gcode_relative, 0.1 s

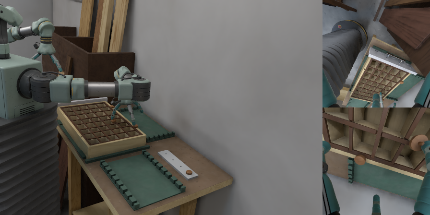R 479 -344 100, 7 -19 -98, 70 71 -9, 142, tips 0 -95 138, 82 47 139, -82 48 139. L 445 210 265, 0 -1 -100, 89 45 0, 142, tips 0 109 127, 95 -55 129, -95 -55 129. Base. Camera -691 -1046 715, 85 38 -37, 44 -89 11

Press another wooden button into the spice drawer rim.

T1 G91 G1 X-0.4 Y-1.7 Z0.3
T1 M100 (index) 0.2 0.8 -1.1
